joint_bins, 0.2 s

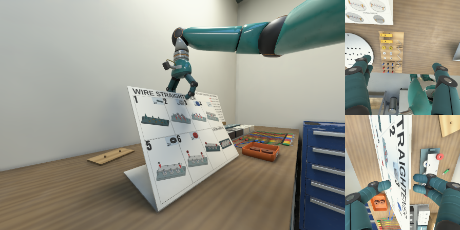R joints 108 83 -73 84 105 -104 27, 494 -387 239, 0 -1 -100, 100 1 0, 42, tips 0 -31 130, 12 28 131, -12 28 131. L joints 133 69 -84 71 -65 115 -55, 487 283 377, 0 0 -100, 0 -100 0, 126, tips 0 75 145, 12 -74 147, -12 -74 147. Torso joints 460. Base. Head -41 2. Camera 175 -60 196, 75 -66 -4, -66 -75 0

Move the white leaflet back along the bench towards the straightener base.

128 128 128 128 128 128 128 90 128 128 128 128 128 128 128 128 128 128 128 128 128 128 128 128 255 128 128 128 128 128 128 128 128 128 128 128 128 128 128 128
